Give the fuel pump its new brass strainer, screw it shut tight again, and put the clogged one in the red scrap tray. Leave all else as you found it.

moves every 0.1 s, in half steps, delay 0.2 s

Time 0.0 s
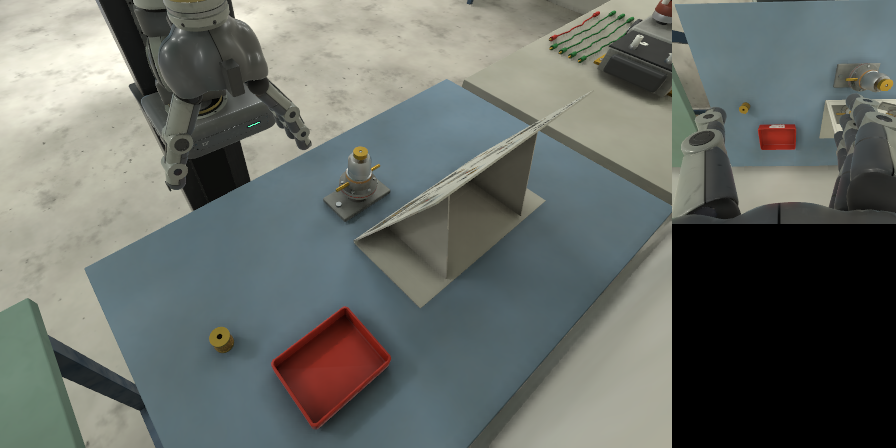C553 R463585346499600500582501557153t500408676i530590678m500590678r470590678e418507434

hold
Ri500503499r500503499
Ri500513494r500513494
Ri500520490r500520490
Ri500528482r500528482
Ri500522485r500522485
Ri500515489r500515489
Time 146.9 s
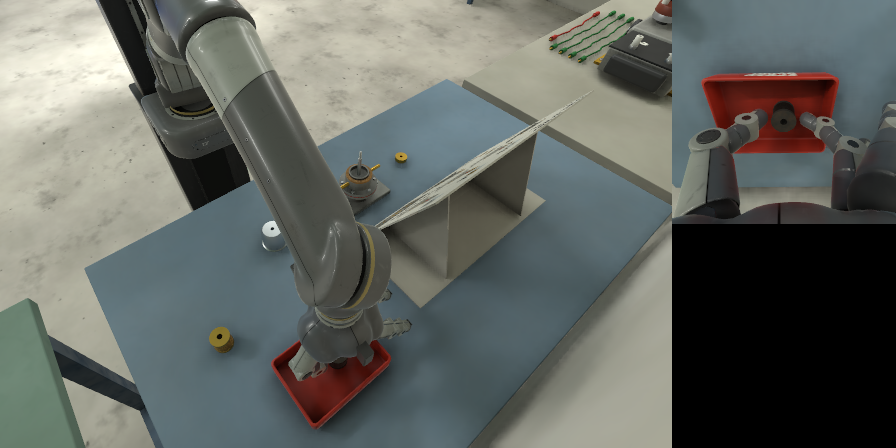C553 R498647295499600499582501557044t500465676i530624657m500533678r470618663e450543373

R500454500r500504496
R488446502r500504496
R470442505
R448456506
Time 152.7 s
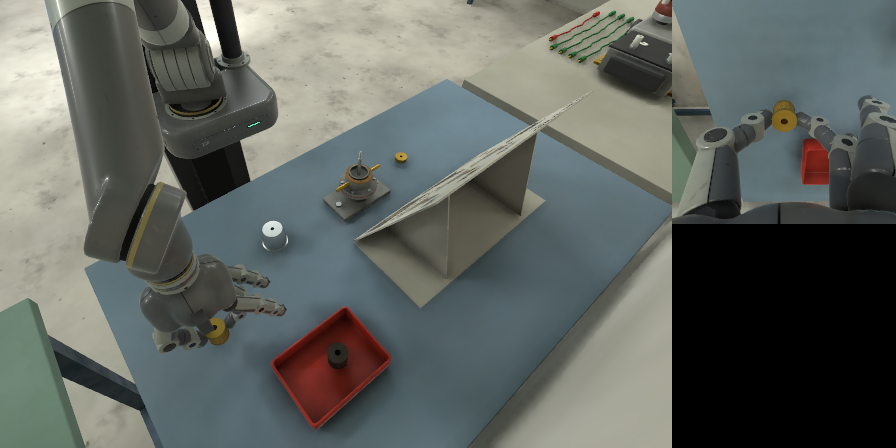C553 R449637302500600499582501557027t500474676i530602673m500524678r470601674e426524386

R524444543i500495502r500497501
R532456553i500495502r500496501
R534468561
R533476565
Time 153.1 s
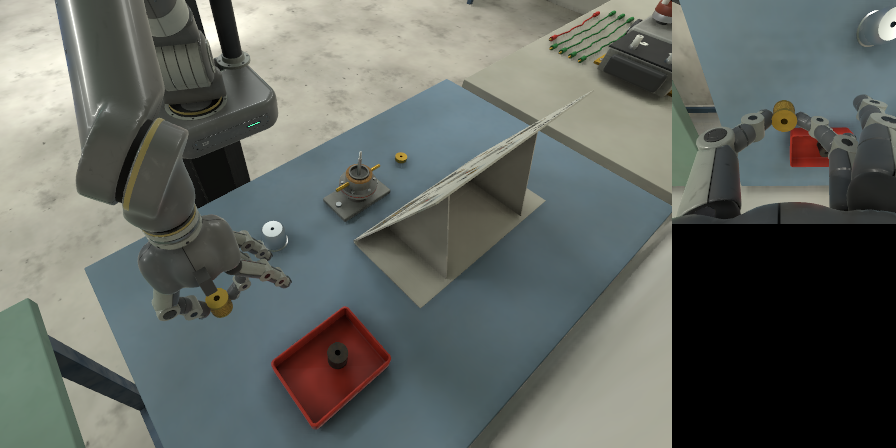C553 R452625308500600499582501557027t500474676i530598675m500524678r470599675e425518396

R535480565
R537480565
R537480565
R535480563
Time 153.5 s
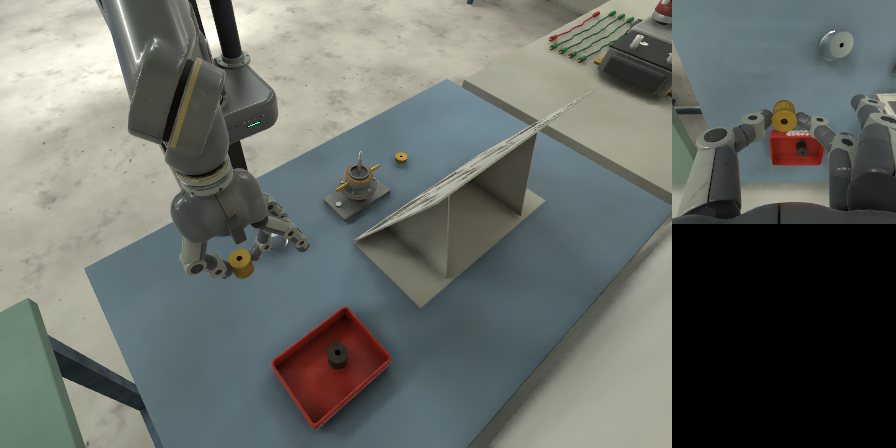C553 R461619324500600499582501557027t500474676i530595676m500524678r470595676e425513407

R537480563
R537482563
R537482565
R535480565
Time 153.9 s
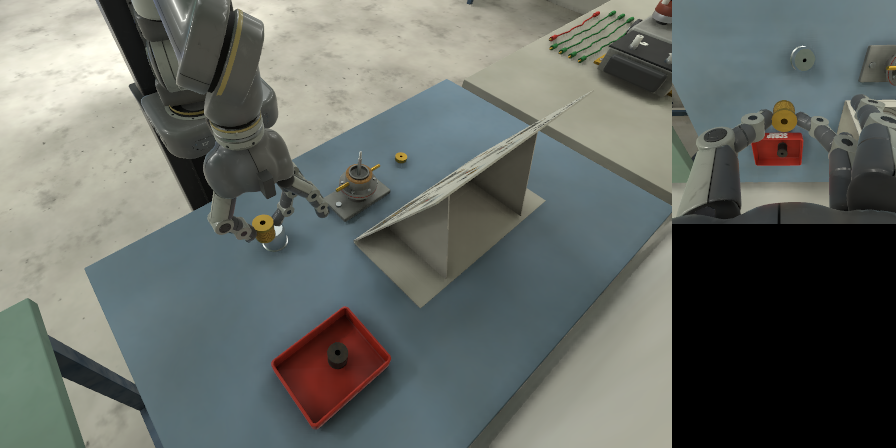C553 R469614338499600499582501557027t500474676i530595676m500524678r470595676e424510417

R535480565
R537482563
R543484562
R547486562
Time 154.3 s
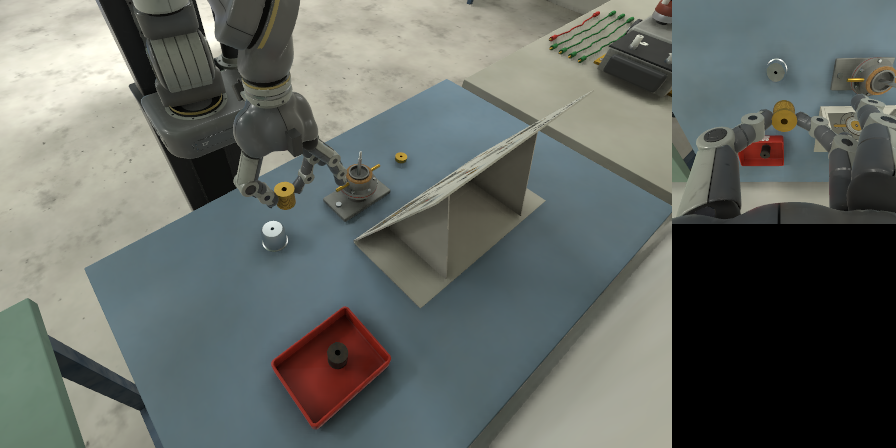C553 R477610352499600499582501557027t500474676i530595676m500524678r470595676e423508427

R548490560
R550494556
R552494552
R552494550
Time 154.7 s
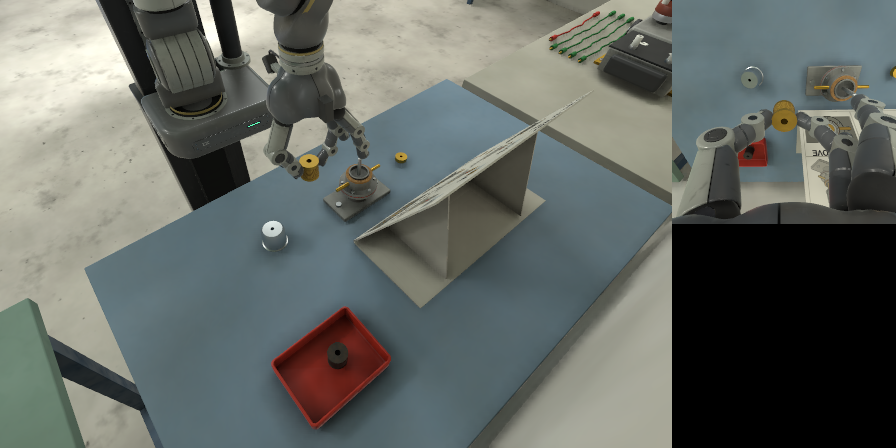C553 R488607366499600499582501557027t500474676i530595676m500524678r470595676e422507432

R552498548
R552500544
R548500540
R544500536
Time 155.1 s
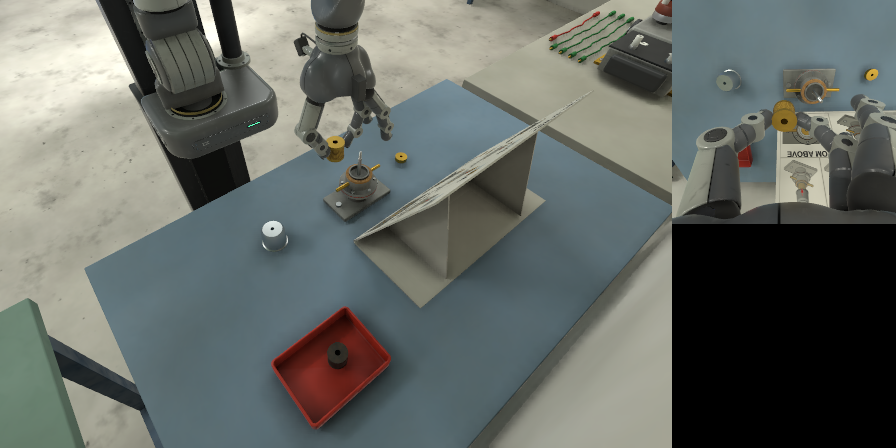C553 R498607376499600499582501557027t500474676i530595676m500524678r470595676e423507433

R537502533
R531506527
R521512519
R510518512
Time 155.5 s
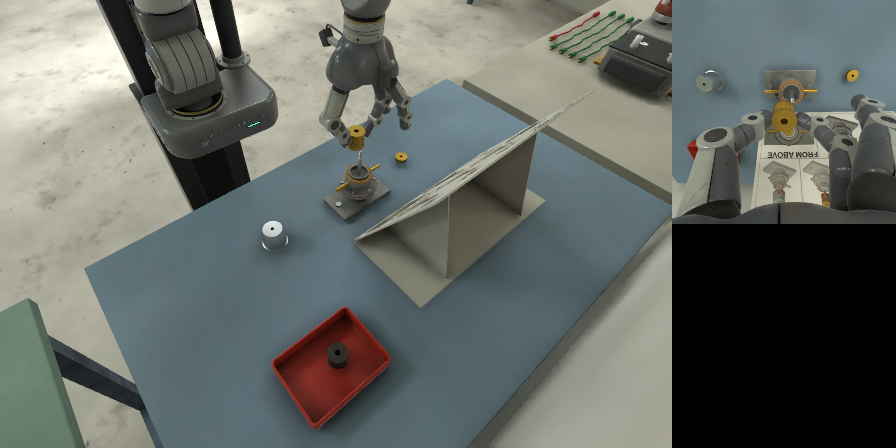C553 R509607385499600499582501557027t500474676i530595676m500524678r470595676e427508431

R504520504
R502516500
hold
hold
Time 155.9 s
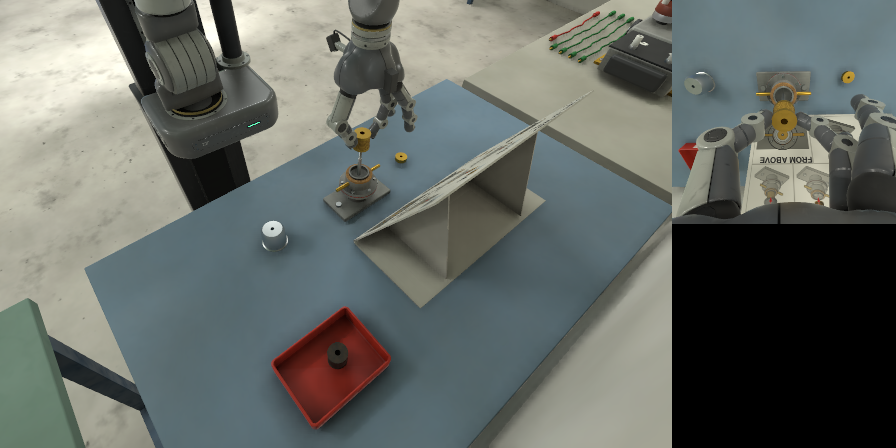C553 R511611387499600499582501557027t500474676i530595676m500524678r470595676e429508429

hold
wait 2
R498502500
R496506500
R498508498
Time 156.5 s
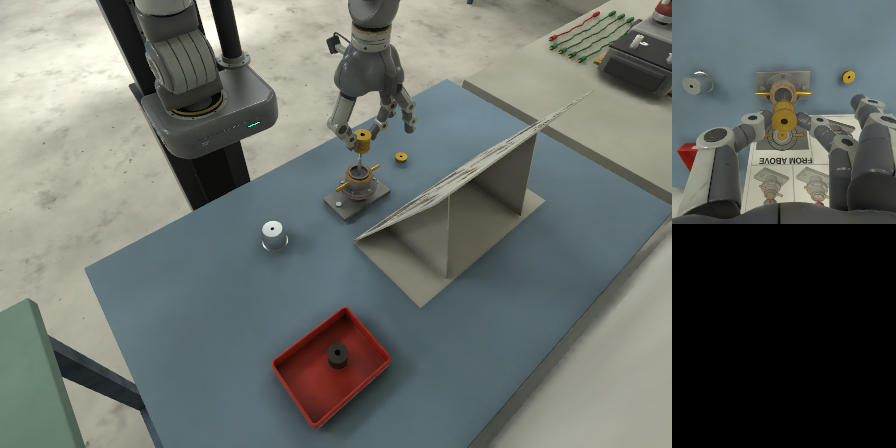C553 R511611387499600499582501557027t500474676i530595676m500524678r470595676e429508429

R500508498
R500508500
R500508502
R500508502
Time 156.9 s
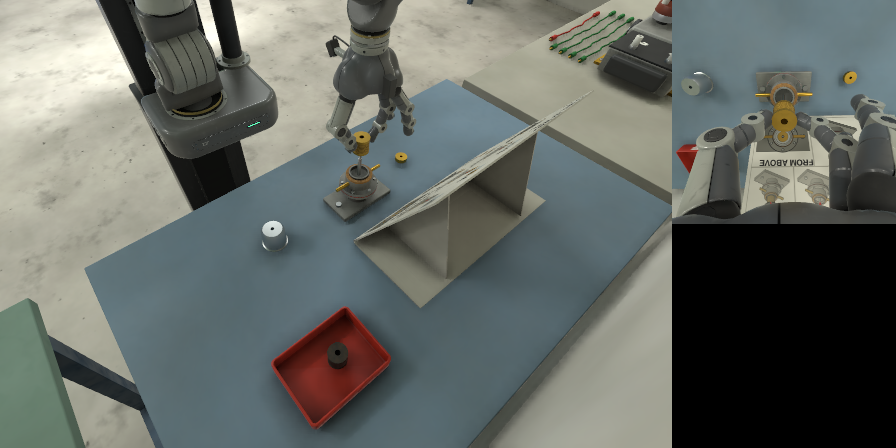C553 R511613386499600499582501557027t500474676i530595676m500524678r470595676e429508428

R500510500
R498510500
R498510500
R500510500
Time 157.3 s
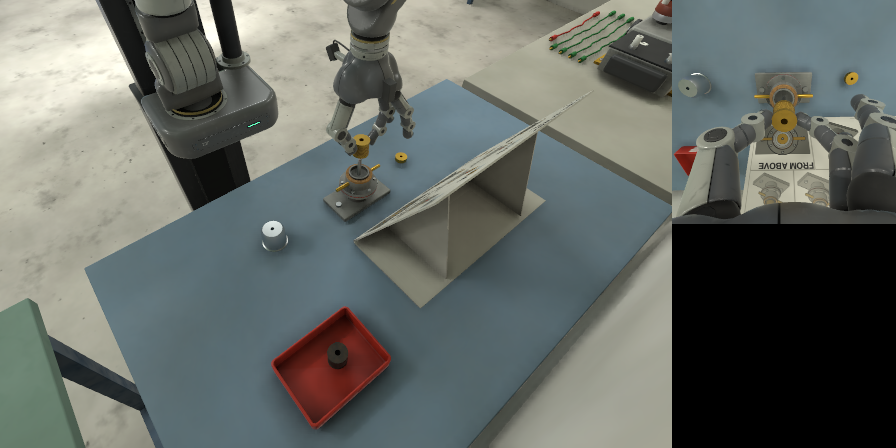C553 R511615387499600499582501557027t500474676i530595676m500524678r470595676e430508428

R500510500
R500510500
R500510500
R500510500
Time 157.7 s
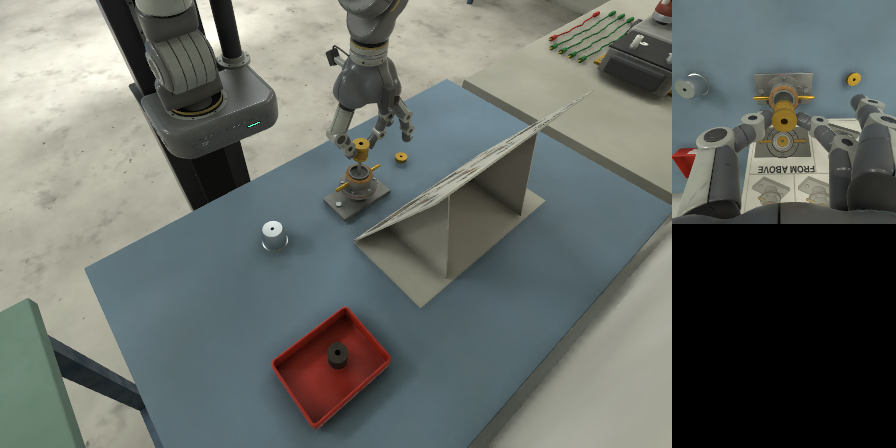C553 R511617387499600499582501557027t500474676i530595676m500524678r470595676e430509427

R500500500
R500498500
hold
hold
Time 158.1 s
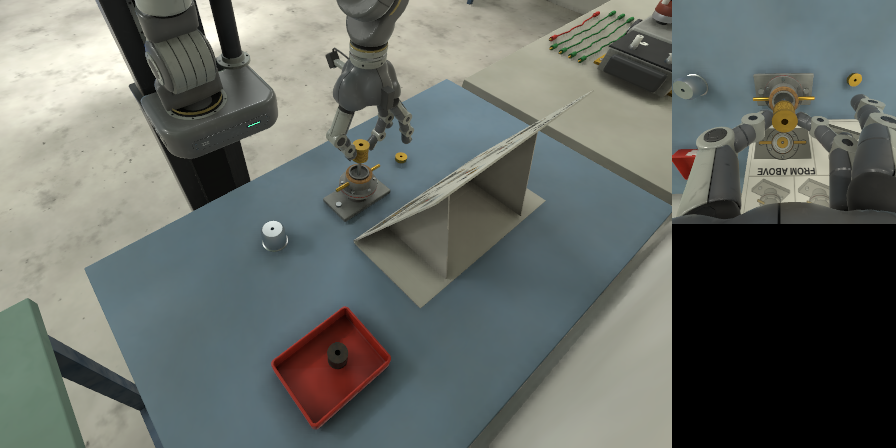C553 R511618387500600499582501557027t500474675i530595676m500525678r470595676e430509427

hold
hold
hold
R500500496
hold
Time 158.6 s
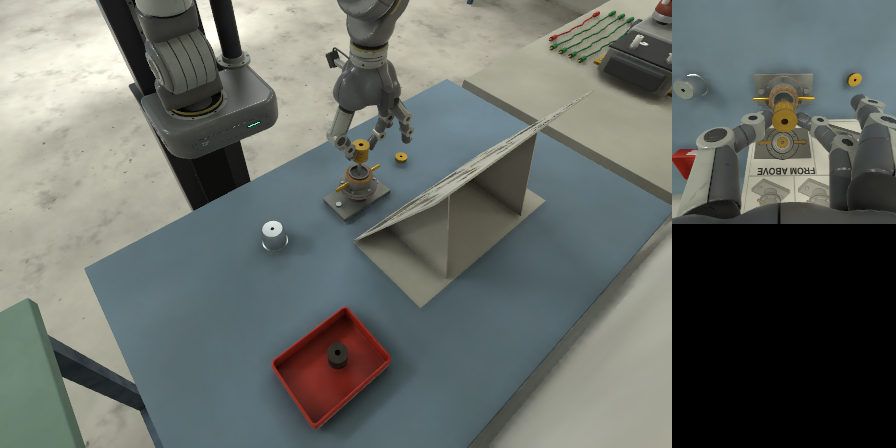C553 R511618387499600499582501557027t500474675i530595676m500525678r470595676e430509427

hold
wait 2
R500502498
R498506500
R498508500
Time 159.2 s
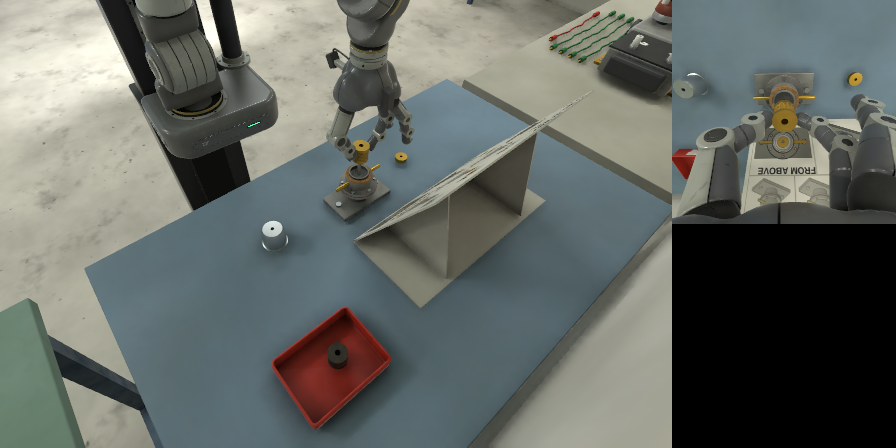C553 R511618386499600499582501557027t500474675i530595676m500525678r470595676e430509427

R498506500
R500506500
R500508500
R500510500
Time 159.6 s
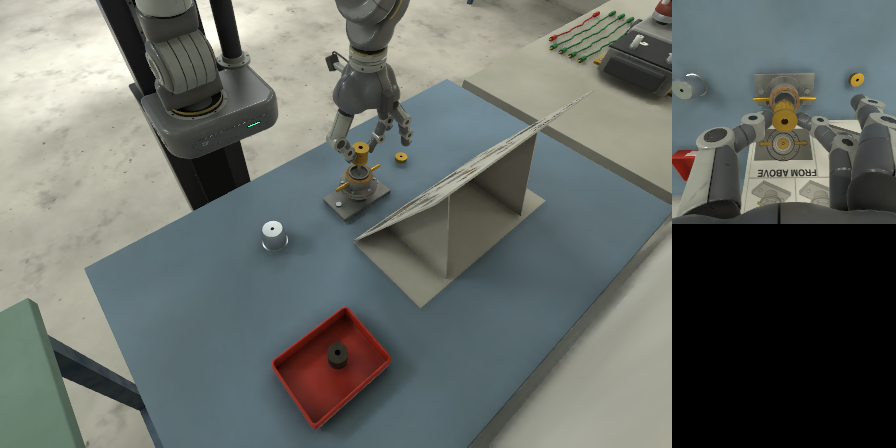C553 R510619386499600499582501557027t500474675i530595676m500525678r470595676e431509426

R500510498
R500510498
R498508500
R498508500
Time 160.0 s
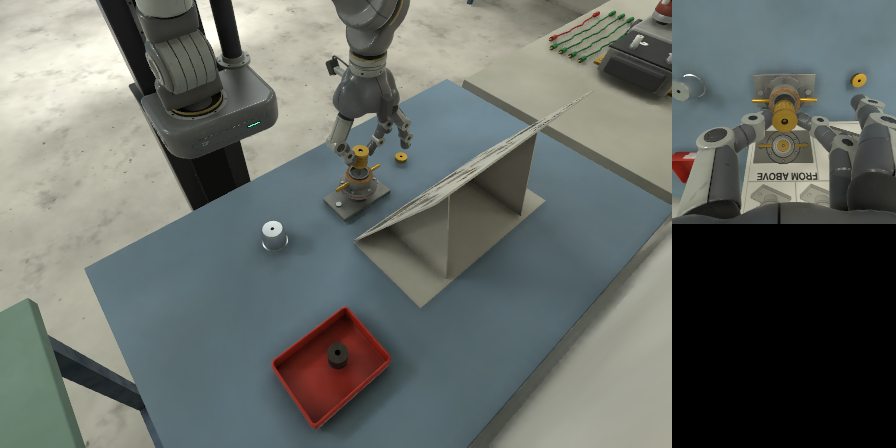C553 R510621386499600499582501557027t500474675i530595676m500525678r470595676e431509426

R500510500
R500512500
R498510500
R498510500
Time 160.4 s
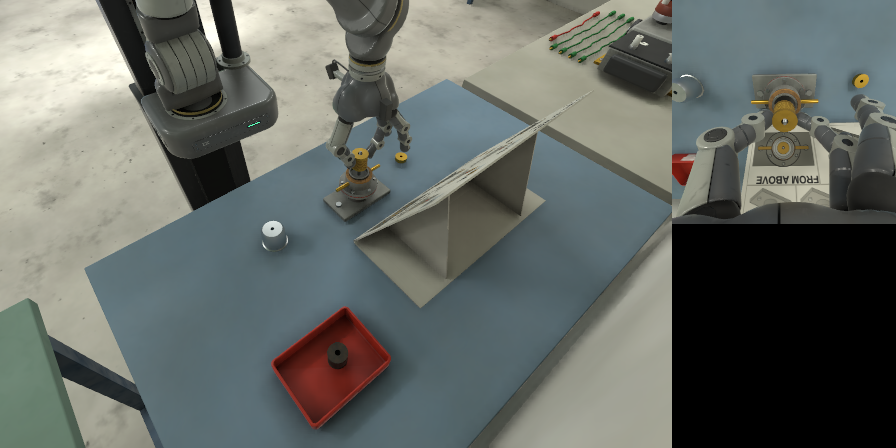C553 R510623386500600499582501557027t500474675i530595676m500525678r470595676e432509425

R500510498
R500510498
R500510500
R500508500
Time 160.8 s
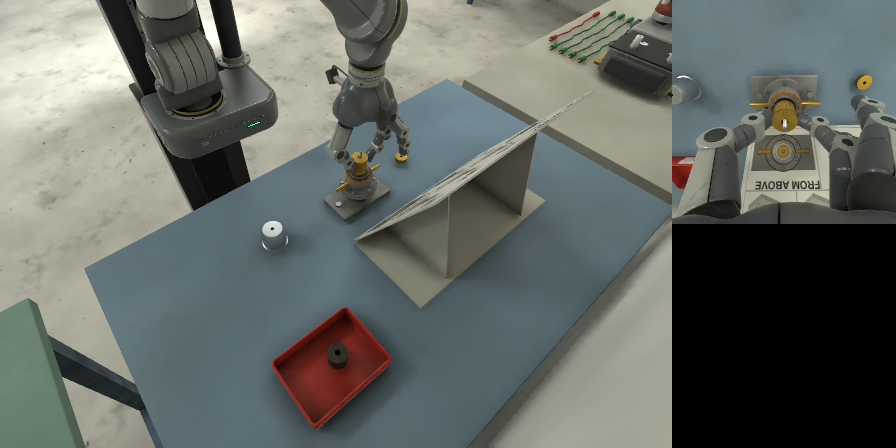C553 R510626386499600500582501557027t500474675i530595676m500525678r470595676e433510424

R500508500
R500506500
R500504500
hold
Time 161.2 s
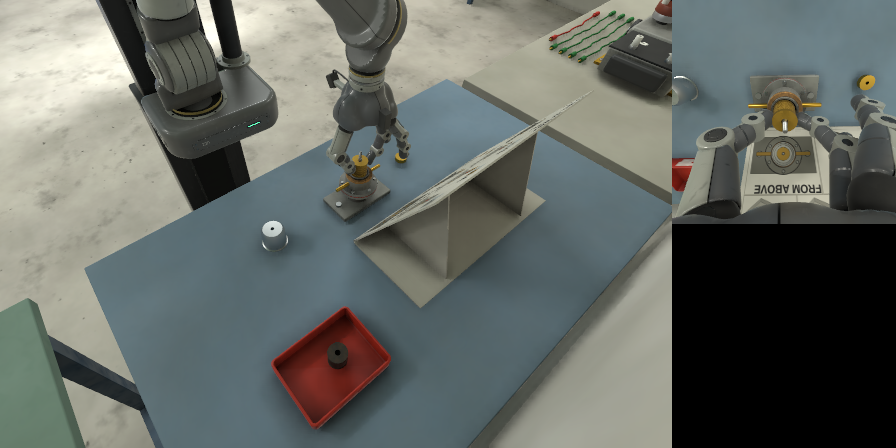C553 R510628386499600499582501557027t500474675i530595676m500525678r470595676e434510423

R498504500
hold
R500504500
hold
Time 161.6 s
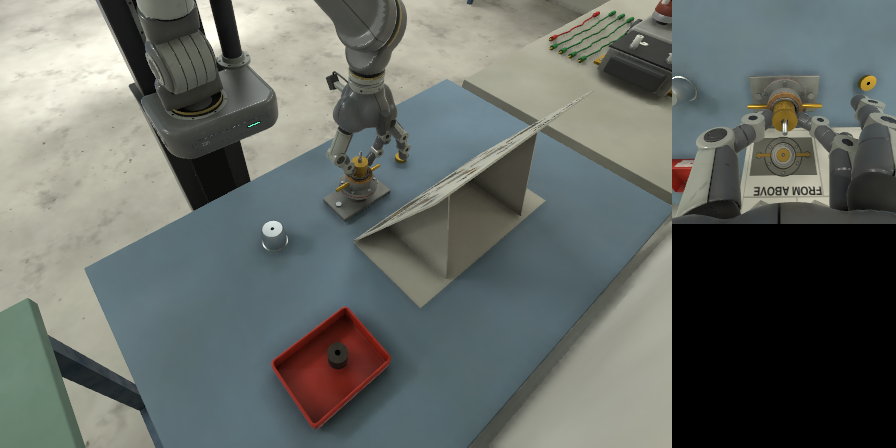C553 R510629386500600499582501557027t500474675i530595676m500525678r470595676e434510423

R500502500
hold
hold
Rt500505499m500491498
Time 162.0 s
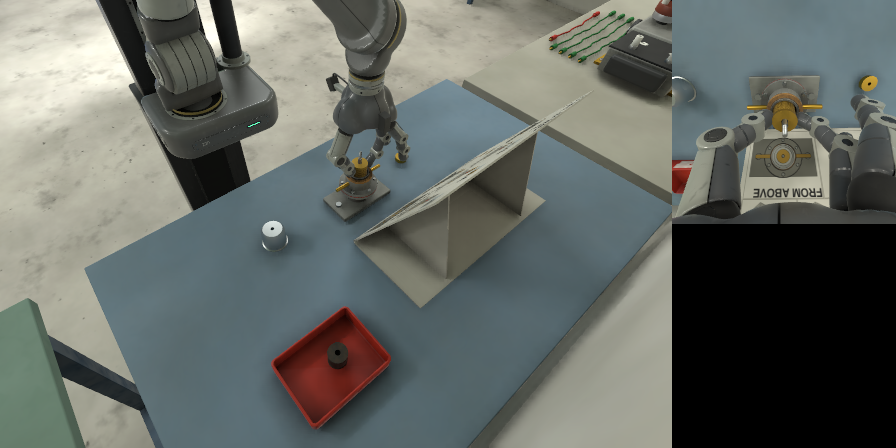C553 R511629386499600499582501557027t500474675i530595676m500525678r470595676e434510423

Rt500501500m500498500
Rt500499500m500501500
R500502500t500498500m500502500
Rt500497500m500504500
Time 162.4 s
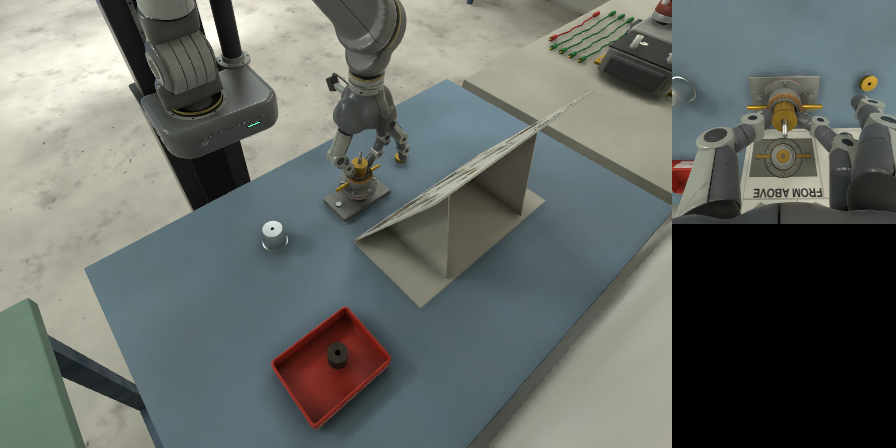C553 R510629386500600499582501557028t500474676i530595676m500525678r470595676e434510423

Rt500494500i500504498m500505500r500504498
Rt500493500i500515492m500505500r500516491
Ri500520488r500520489
Rt500497500i500519488r500517490
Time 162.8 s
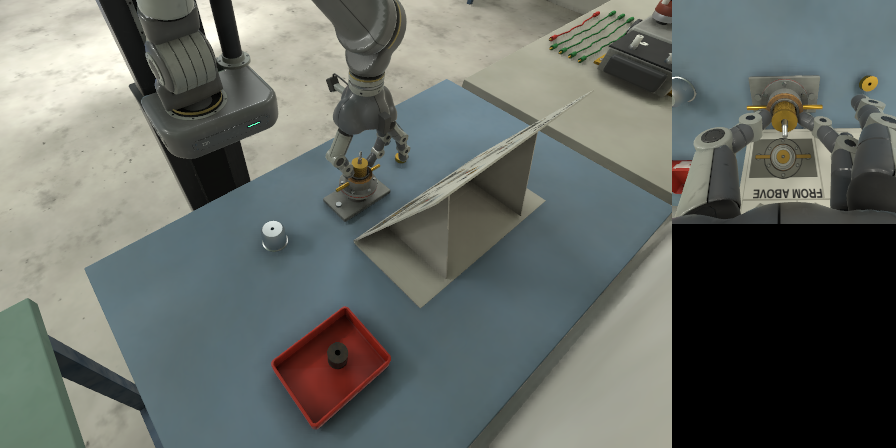C553 R511630386499600499582501557037t500470676i530597675m500530678r470596675e434510423

Ri500516489r500515490
Ri500511492r500510492
Rr500508493
Ri500502498r500505496
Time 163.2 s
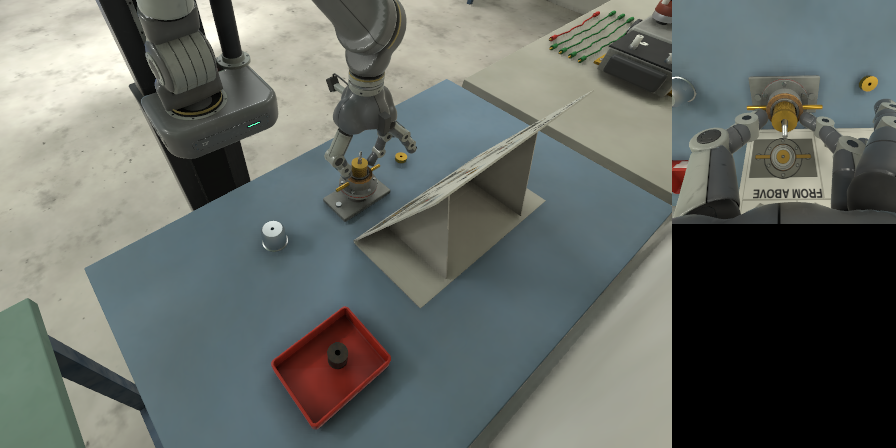C553 R511630386499600499582501557043t500466676i530620661m500532678r470618662e434510423

hold
Ri500503498
R500496500t500494500i500504496m500506500
R500488500t500490500i500503497m500510500
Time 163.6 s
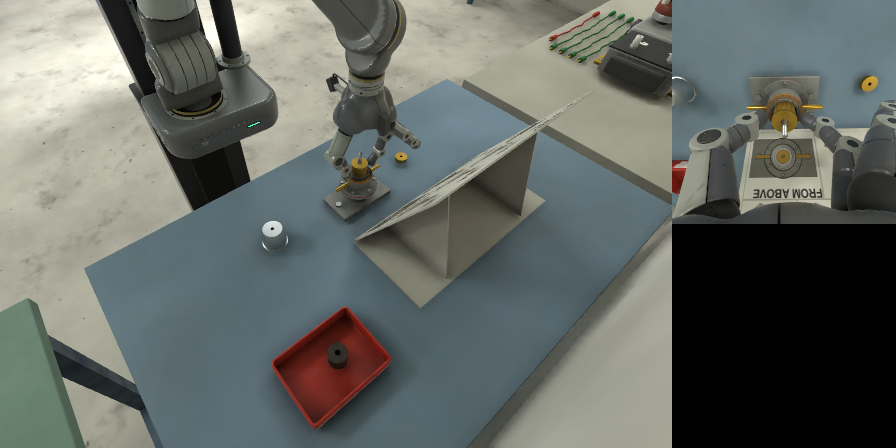C553 R511630386499600499582501557043t500466676i530622660m500532678r470625656e434510423

R500476500i500501499
R500462498
R500448496
R496438496t500498500
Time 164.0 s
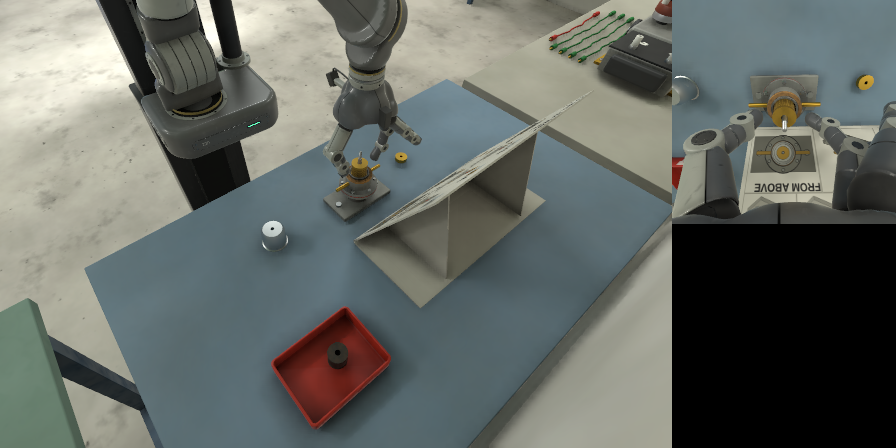C553 R511626386500600499582501557060t500458676i530625657m500541678r470625657e433510424

R488434492m500501500
R473442481
R459458470
R449478464
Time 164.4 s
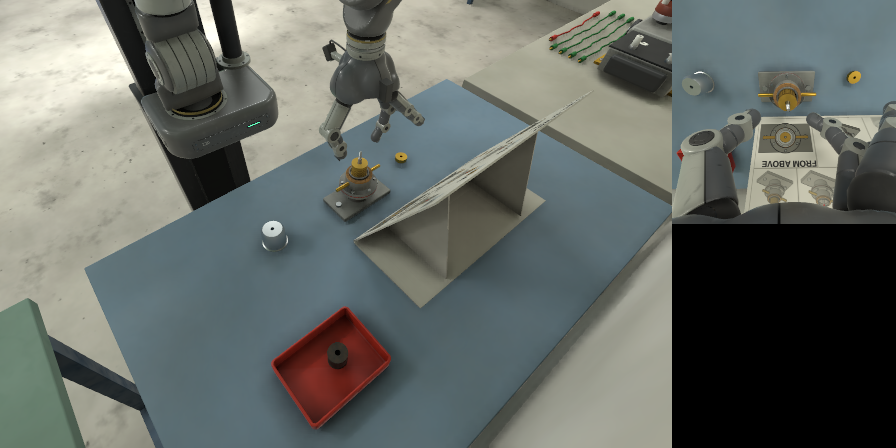C553 R509612385500600499582501557063t500456676i530625657m500542678r470625657e429508429

R442492460
R440500460
R440502458
R440502456
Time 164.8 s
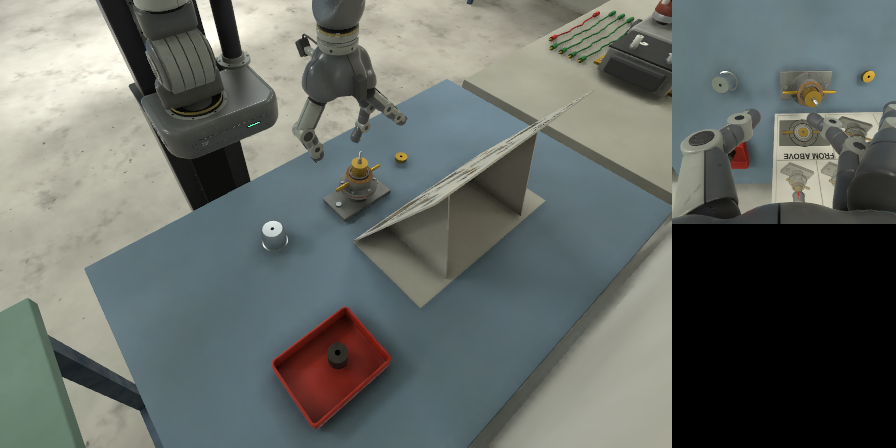C553 R497608376500600499582500557064t500456676i530625657m500542678r470625657e423507433

R440502456
R440502458
R442504458
R442510458
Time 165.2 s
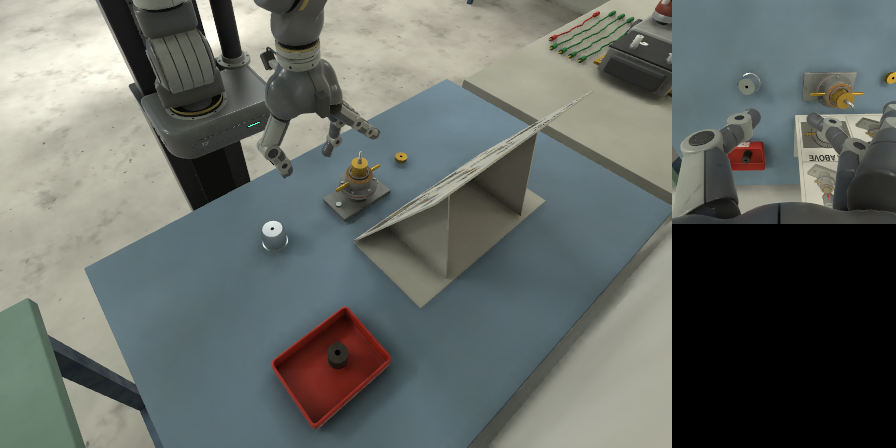C553 R485608368500600500582500557064t500456676i530625657m500542678r470625657e420507435

R442518462
R451534468
R461548474
R475560483
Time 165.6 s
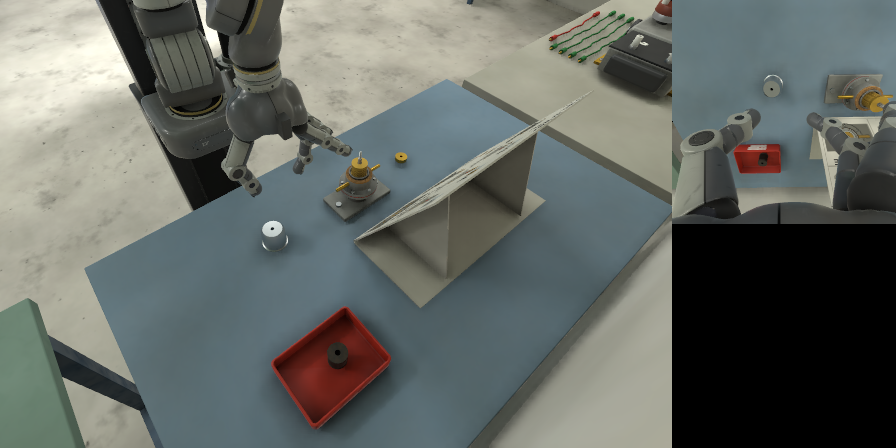C553 R471612359500600500582500557064t500456676i530625657m500542678r470625657e419507435

R488568492
R494570498
R498564500
R500556502
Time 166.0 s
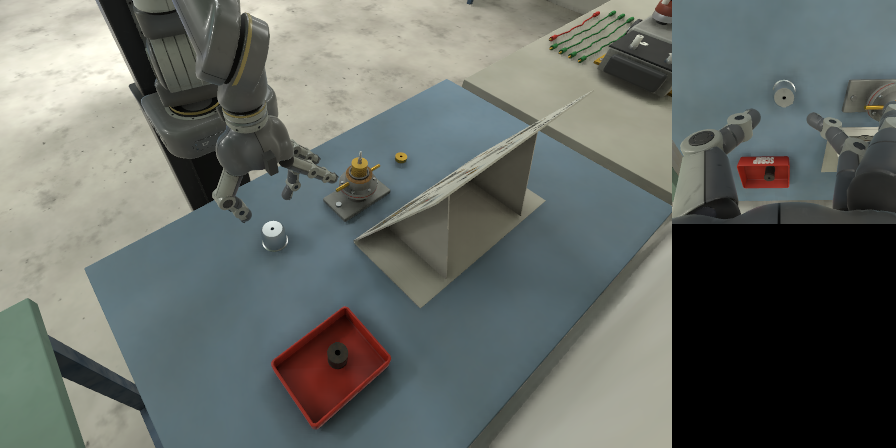C553 R466623355499600500582500557064t500456676i530625657m500542678r470625657e421507429

R502546502
R502538500
R500530500
R498522502
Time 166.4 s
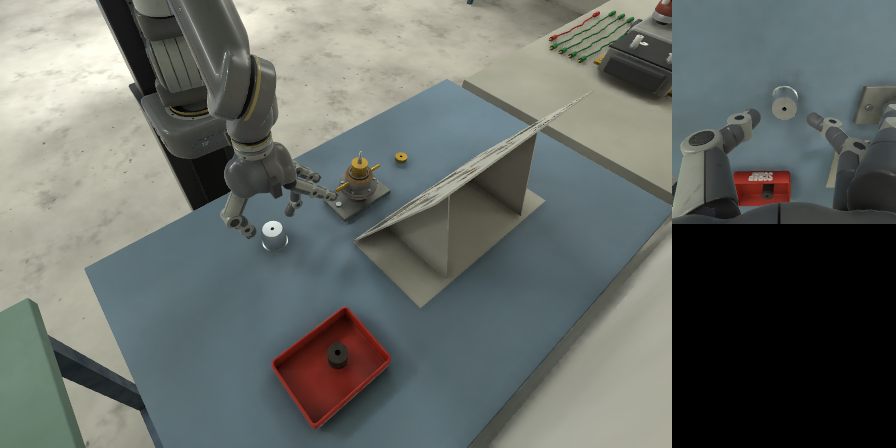C553 R466637355499600500582501557064t500456676i530625657m500542678r470625657e424509422

R498514502
R500508500
hold
hold
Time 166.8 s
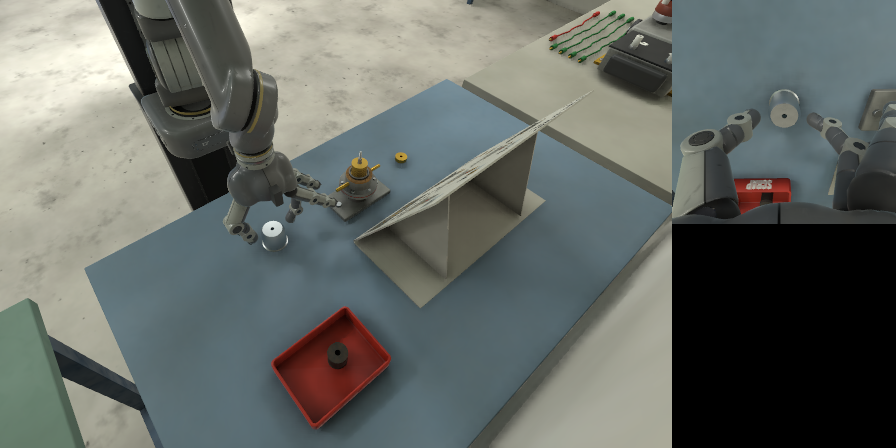C553 R466642356499600499582501557064t500456676i530625657m500542678r470625657e425509419

R500502500t500502500m500498500
R500506500
R500510500t500505499i500497503m500493499r500498502
R500512500t500501500i500501500m500499500r500499500
R500512500t500504499i500498501m500494499r500499501
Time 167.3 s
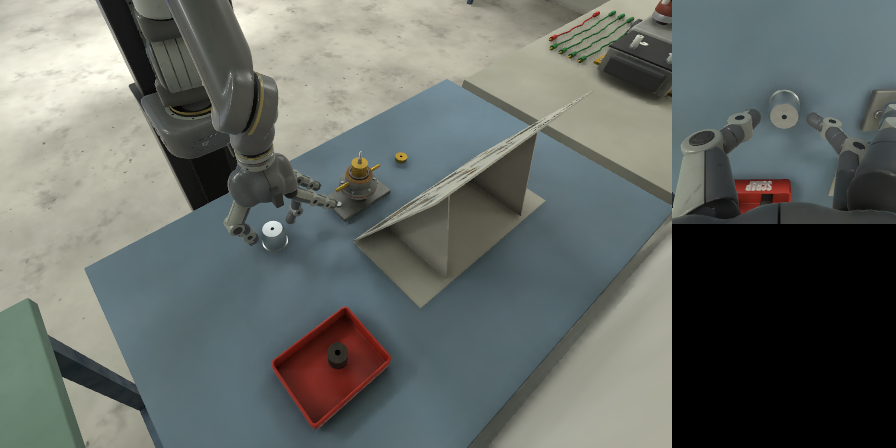C553 R466643356499600499582501557062t500456676i530625657m500541678r470625657e426510419

R498512502t500502500i500501499m500499500r500501499
R498512502i500500499m500496500r500502498
R500510500i500504497m500501501r500503497
Ri500505496r500503497
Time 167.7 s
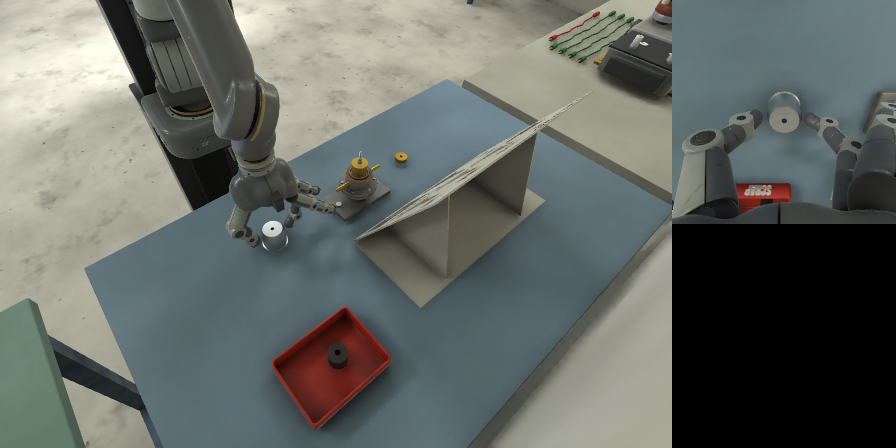C553 R466645356499600499582501557055t500459675i530622659m500537678r470621660e427510417

R500500500
Ri500502498m500501500
Rr500504496
Rt500503501m500495500r500503497
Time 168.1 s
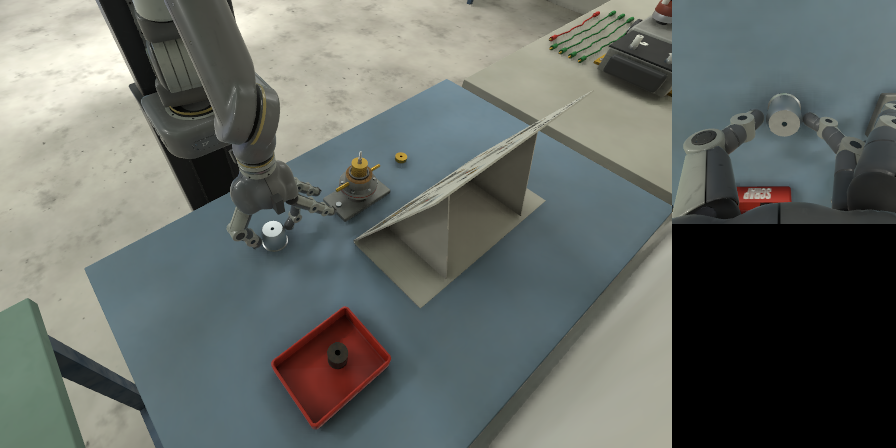C553 R466647356499600499582501557054t500460675i530625657m500537678r470621660e427510416

Rt500504501
Rt500504500i500502498m500494499
Rt500505500m500499500
Rt500503499i500501499m500495499
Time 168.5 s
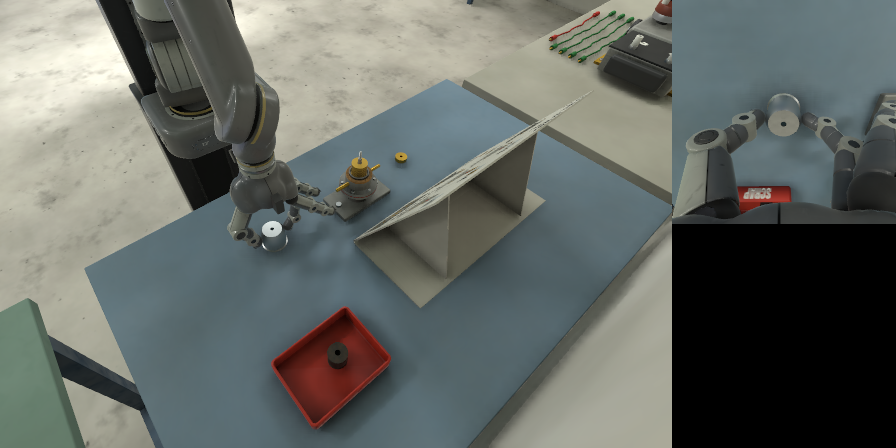C553 R466647356499600499582501557048t500463676i530623659m500534679r470621660e427510416

Rt500505499i500499501m500490498r500501499
Rt500507498i500495504m500486496r500496503
Ri500492507r500493506
Rt500509498i500491507m500487497r500492506
Ri500492506r500495504
Ri500492505r500496503
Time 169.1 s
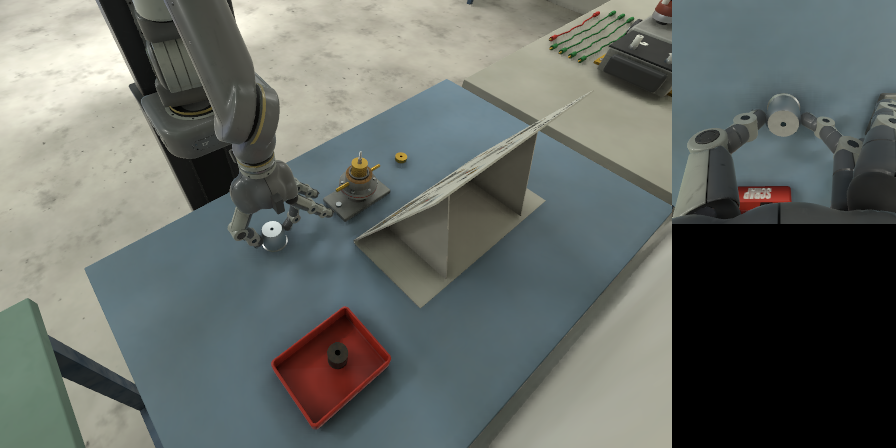C553 R466647356499600499582501557046t500464676i530619662m500533678r470617664e427510416

R500498500
R500490500i500495503r500497502
R500480500i500493504
R500468502
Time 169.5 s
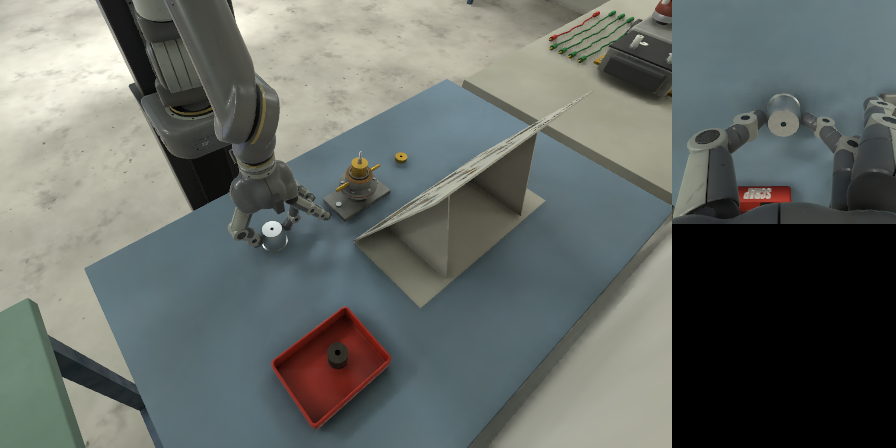C553 R466647356499600499582501557046t500464676i530608670m500533678r470610669e427510416

R500458502
R500450500i500496502
R502444498
R502438498
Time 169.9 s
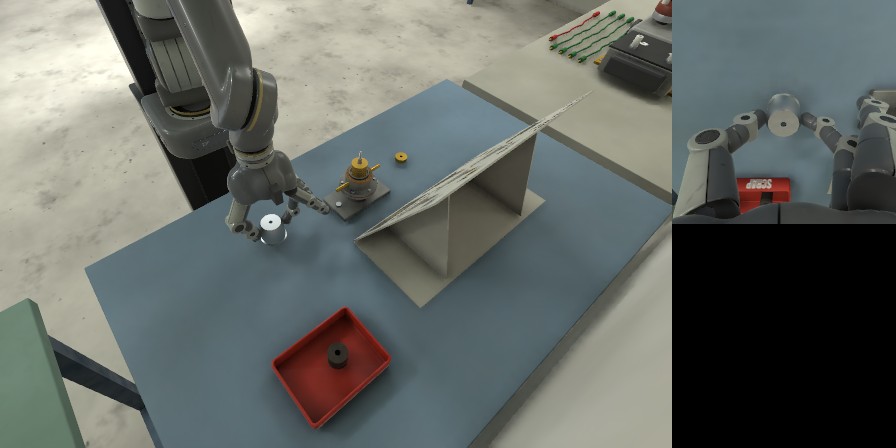C553 R466641356500600499582501557046t500464676i530602673m500533678r470608671e425509421

R500436502i500497501
R500436502
R500436500
R506436502i500497501
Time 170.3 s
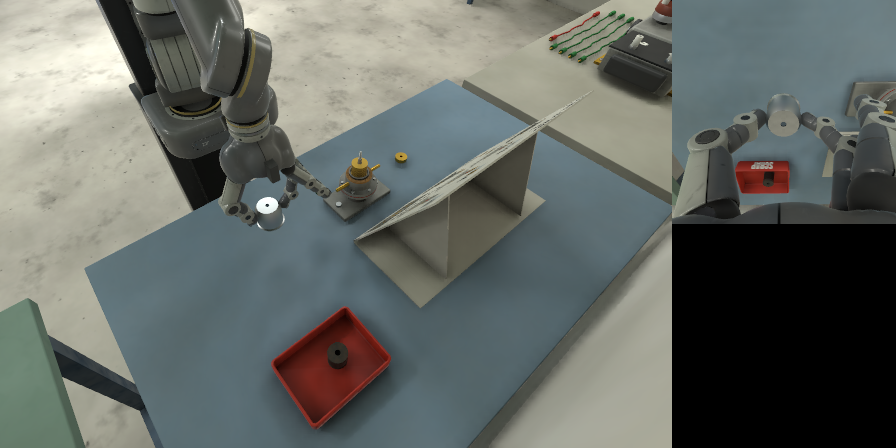C553 R466627356500600499582501557046t500464676i530598675m500533678r470608670e421507429

R512440508
R523448515
R535456523
R543470530
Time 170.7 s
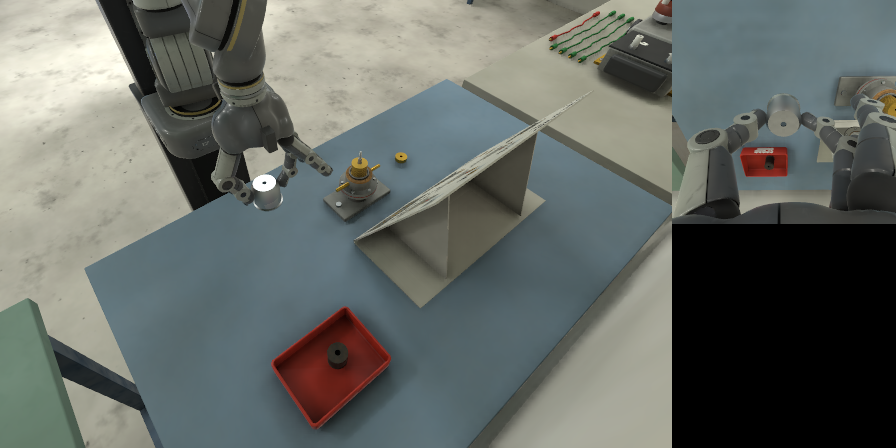C553 R467613357500600499582501557046t500464676i530595676m500533678r470608670e419507435

R549482534
R553492536
R551498536
R551502536
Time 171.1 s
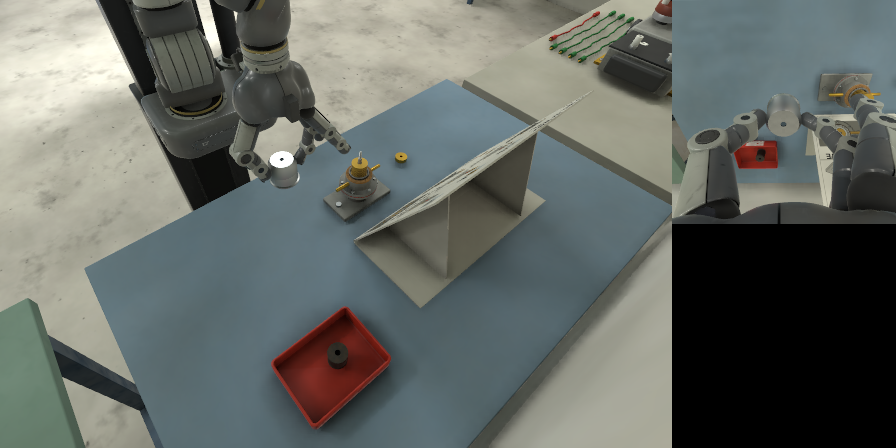C553 R477605363499600499582501557046t500464676i530594676m500533678r470608670e418507437

R549502536
R551500536
R551498536
R551498536
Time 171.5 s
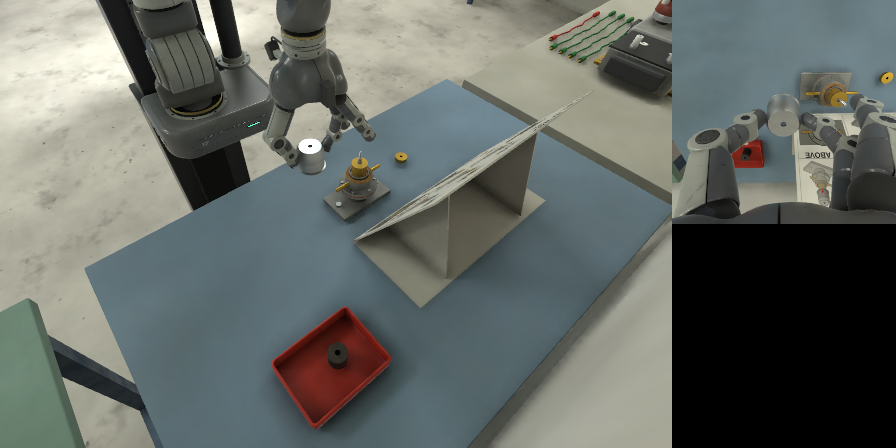C553 R488605371499600499582501557046t500464676i530594676m500533678r470608670e420507436

R550500538
R549500536
R549500532
R543506528
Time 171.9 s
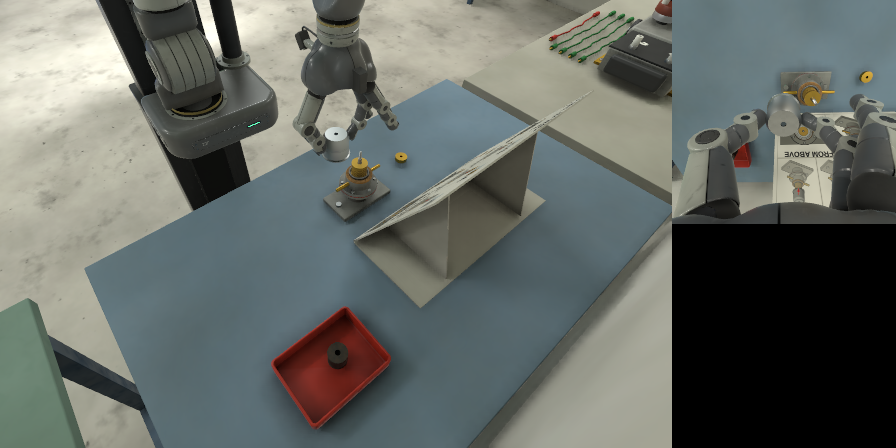C553 R498605378499600499582501557046t500464676i530594676m500533678r470608670e423507434

R537512525
R523524517
R508534508
R500538502
